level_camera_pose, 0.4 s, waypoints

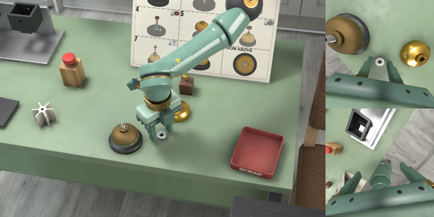R -382 860 1365, 0 100 0, -52 0 85, 110. L -69 1094 872, 0 100 0, 81 0 59, 42. Base. Camera 1114, -4 75 66, 100 6 0
R404715591500600500448500585110 L483773468500600500581500559042 B500500500

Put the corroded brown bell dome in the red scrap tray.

R405715591 L479758467500600500581500559042
